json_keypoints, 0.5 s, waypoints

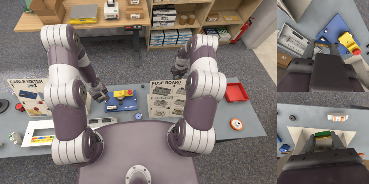R 487 -312 140, -13 -1 -99, 24 -97 -2, 53. L 376 201 142, 0 0 -100, 54 -84 0, 53. Base. Camera 8 -6 911, 46 -4 -89, -8 -100 0
{"right": {"points": [501.7, -310.5, 259.0, 477.8, -276.4, 140.7, 495.4, -347.2, 139.2]}, "left": {"points": [376.5, 200.4, 262.0, 396.2, 170.2, 141.8, 356.5, 231.4, 142.1]}, "base": [0.0, 0.0, 0.000]}

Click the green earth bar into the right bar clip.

{"right": {"points": [485.7, -241.6, 426.0, 456.9, -219.6, 307.4, 501.7, -263.7, 305.0]}, "left": {"points": [376.9, 200.6, 262.3, 394.0, 174.6, 142.2, 359.7, 227.4, 142.4]}, "base": [0.1, -0.2, 0.000]}
